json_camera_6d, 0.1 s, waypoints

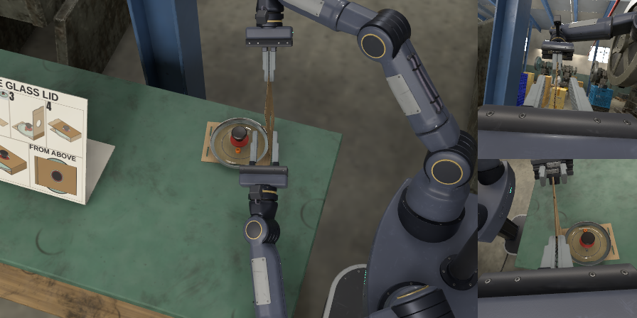R 76 -204 1498, 1 98 22, -99 -2 16, 2. L 63 -53 1437, 4 -99 17, 99 2 -14, 37. Camera 1394, -1 -53 -85
{"right": {"position": [0.076, -0.204, 1.498], "rotation": [-0.159, 0.220, -0.962, -0.987, -0.024, 0.157], "gripper": 0.002}, "left": {"position": [0.063, -0.053, 1.437], "rotation": [-0.134, -0.170, -0.976, 0.990, 0.021, -0.139], "gripper": 0.037}}

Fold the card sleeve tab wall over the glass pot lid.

{"right": {"position": [0.074, -0.202, 1.495], "rotation": [-0.148, 0.218, -0.965, -0.989, -0.029, 0.145], "gripper": 0.000}, "left": {"position": [0.059, -0.052, 1.432], "rotation": [-0.122, -0.156, -0.980, 0.992, 0.019, -0.127], "gripper": 0.040}}
